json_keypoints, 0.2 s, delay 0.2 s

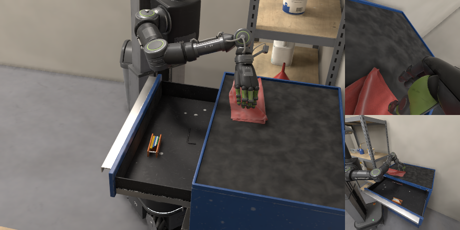R 586 -38 1032, 0 0 -100, 91 -41 0, 41, tips 16 21 113, 24 78 114, 6 79 115, -11 78 111, -28 80 98. Camera 1634 -1031 1976, -68 44 -58, 53 85 2
{"arm": {"points": [586.8, -37.3, 1152.4, 558.5, -25.0, 1032.5, 613.9, -50.1, 1032.3], "thumb": [15.9, 21.4, 113.4], "index": [24.4, 78.1, 113.8], "middle": [6.3, 78.7, 114.7], "ring": [-11.4, 78.5, 111.3], "little": [-28.2, 79.6, 98.1]}}

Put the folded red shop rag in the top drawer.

{"arm": {"points": [603.6, -5.4, 1149.0, 579.2, 13.1, 1029.0, 627.4, -24.6, 1028.9], "thumb": [15.8, 21.5, 113.4], "middle": [6.3, 79.1, 114.7], "ring": [-11.4, 78.4, 111.3], "little": [-28.1, 79.7, 98.3]}}
